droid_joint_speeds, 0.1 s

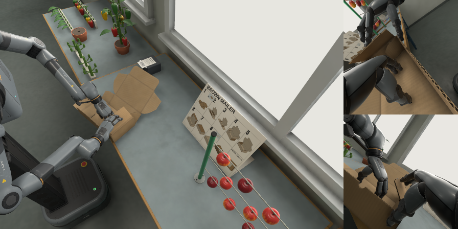R joints -23 38 -34 112 36 3 -13, 418 -135 900, 47 38 -80, 70 40 60, 96, tips 18 -13 122, 29 105 124, 6 107 125, -18 107 121. L joints 35 37 -84 94 37 -27 6, 417 -19 818, 1 -1 -100, -31 95 -1, 75, tips 17 -1 124, 28 -92 125, 6 -92 124, -17 -93 121. Torso joints 827. Base. Camera 324 -861 1895, 34 50 -80, 84 -54 2

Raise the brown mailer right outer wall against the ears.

[0.36, 0.31, -0.17, 0.05, 0.17, -0.53, 0.27, 0.09, 0.000, 0.000, 0.000, 0.000, 0.000, 0.000, 0.000, 0.000, 0.000, 0.000, 0.000, 0.000, 0.00, 0.00, 0.00, 0.00, 0.01, 0.00, 0.00, 0.24, 0.001, 0.009, -0.001, 0.000, 0.000, 0.000, 0.000, -0.013, 0.006, 0.000, 0.000, 0.000, 0.000, 0.000, 0.000, 0.00]
